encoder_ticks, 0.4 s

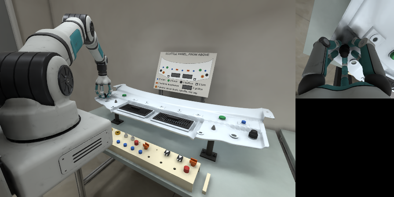R joints -38 60 57 0 63 149, 613 440 160, 0 0 -100, -35 -94 0, 39, tips 0 -27 147, 26 -8 147, 16 22 146, -16 22 147, -26 -8 146. Torso joints 752. Base. Camera -66 -357 485, 80 50 -33, 53 -85 1
1610,2731,2694,2047,2767,3745,39,0,-27,147,26,-8,147,16,22,146,-16,22,147,-26,-8,146,752,0,0,2048

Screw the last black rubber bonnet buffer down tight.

1611,2730,2695,2051,2766,3189,39,0,-28,146,26,-8,147,16,22,146,-16,22,147,-26,-8,146,752,0,0,2048
